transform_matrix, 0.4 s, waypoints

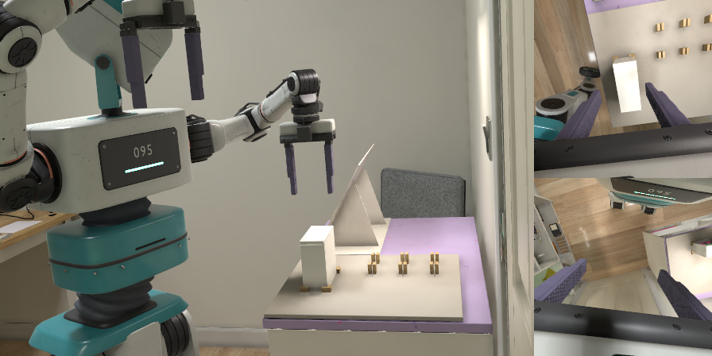R 300 -55 1348, 0 0 -100, 0 100 0, 128. L 244 437 1078, 1 0 -100, 92 38 0, 79. Base. Camera 1144 -856 1396, -62 77 -18, 79 61 -9
right matrix: -1.000 0.000 0.000 0.300 0.000 1.000 0.000 -0.055 0.000 0.000 -1.000 1.348; gripper: 0.128
left matrix: -0.383 0.924 0.007 0.244 0.924 0.384 -0.003 0.437 -0.005 0.005 -1.000 1.078; gripper: 0.079
base: 0.000 0.000 0.000

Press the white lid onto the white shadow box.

done
